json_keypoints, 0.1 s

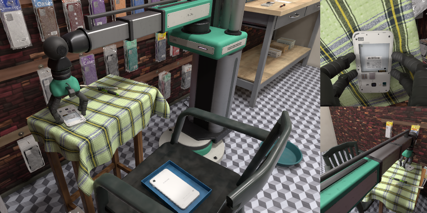R 850 68 745, 0 0 -100, 99 -14 0, 64, tips 18 -39 147, 18 40 147, -18 40 147, -18 -40 146. Camera 1144 822 1246, -60 -60 -53, -71 71 0
{"arm": {"points": [849.8, 67.8, 865.1, 808.9, 73.5, 744.9, 891.7, 62.0, 745.2], "thumb": [18.5, -39.4, 146.6], "index": [18.4, 40.1, 146.5], "middle": [-18.4, 40.0, 146.5], "ring": [-18.4, -39.7, 146.2]}}

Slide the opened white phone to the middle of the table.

{"arm": {"points": [848.7, 67.9, 863.1, 815.4, 72.5, 742.9, 883.3, 63.0, 743.3], "thumb": [18.5, -25.7, 144.9], "index": [18.4, 18.5, 143.5], "middle": [-18.4, 18.5, 143.5], "ring": [-18.4, -20.2, 143.2]}}
